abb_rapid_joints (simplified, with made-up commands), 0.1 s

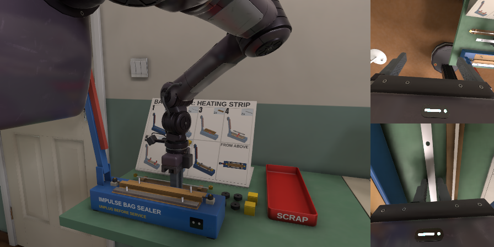R joints 86 22 -117 86 -60 -2 65, 478 -102 16, 0 0 -100, 100 -2 0, 22. L joints 140 43 -132 96 -83 33 132, 494 289 346, 0 0 -100, 0 -100 0, 110. Torso joints 771. Base. Camera -130 -349 341, 92 33 -18, 34 -94 0
T_ROB_R: MoveAbsJ [85.7,22.4,-117.3,86.0,-60.5,-2.2,65.2], v10, fine, tool0;
T_ROB_R: g_MoveTo 22.0;
T_ROB_L: MoveAbsJ [139.9,43.5,-131.8,96.5,-83.1,33.1,132.0], v10, fine, tool0;
T_ROB_L: g_MoveTo 110.0;
Set_torso [771.5];
Set_base [0.0,0.0,0.0];

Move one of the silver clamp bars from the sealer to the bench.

T_ROB_R: MoveAbsJ [87.3,23.3,-116.4,87.7,-62.2,-1.5,65.5], v80, fine, tool0;
Set_base [0.2,-0.1,0.0];
